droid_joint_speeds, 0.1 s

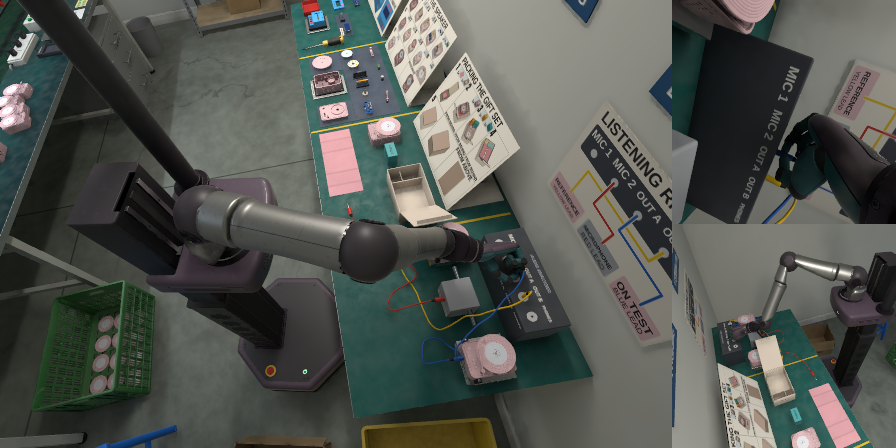R joints 19 80 34 80 8 -50 -116, 758 -22 136, 63 -68 -38, 72 69 -3, 0, tips 16 37 106, 19 54 108, 6 45 62, -11 43 56, -22 42 51. Torso joints 881. Base. Camera 402 -337 997, -12 49 -87, 99 4 -11

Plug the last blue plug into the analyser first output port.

[0.02, -0.01, -0.01, 0.01, -0.02, 0.01, 0.02, 1.00, 0.000, 0.000, 0.000, 0.000, 0.000, 0.000, 0.000, 0.000, 0.000, 0.000, 0.000, 0.000, 0.000, 0.000, 0.000, 0.000, 0.000, 0.000, 0.00]
